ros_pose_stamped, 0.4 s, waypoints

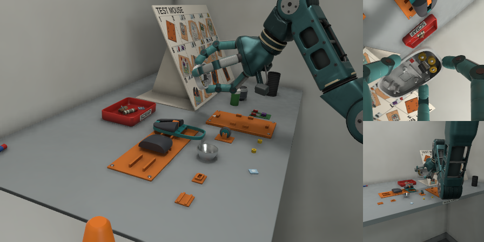R 347 -368 136, 76 -47 -45, 52 5 85, 64, tips 0 -48 152, 36 21 153, -27 15 154. Base. Camera 633 317 307, -31 -87 -38, -95 30 8
pose: {position: {x: 0.3471, y: -0.3685, z: 0.1356}, orientation: {x: 0.667, y: 0.528, z: 0.181, w: 0.494}}
gripper: {position: 0.0640}
thumb: {thumb_x: 0.0000, thumb_y: -0.0483, thumb_z: 0.1523}
index: {index_x: 0.0361, index_y: 0.0208, index_z: 0.1531}
middle: {middle_x: -0.0268, middle_y: 0.0155, middle_z: 0.1536}
base: {forward: 0.0000, left: 0.0000, turn_left: 0.000}

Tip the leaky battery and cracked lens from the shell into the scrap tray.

pose: {position: {x: 0.3214, y: -0.3580, z: 0.1313}, orientation: {x: 0.604, y: 0.613, z: 0.136, w: 0.490}}
gripper: {position: 0.0498}
thumb: {thumb_x: 0.0000, thumb_y: -0.0363, thumb_z: 0.1505}
index: {index_x: 0.0270, index_y: 0.0153, index_z: 0.1512}
middle: {middle_x: -0.0175, middle_y: 0.0101, middle_z: 0.1508}
base: {forward: 0.0000, left: 0.0000, turn_left: 0.001}
